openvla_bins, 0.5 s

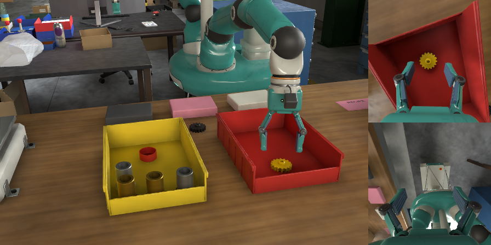R -254 -416 1404, 4 90 43, -19 -41 89, 96. L 223 54 860, -1 98 21, -99 -4 16, 66. Camera 484, -3 -90 -43

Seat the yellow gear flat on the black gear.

128 128 128 128 128 128 255 130 137 130 127 127 128 175
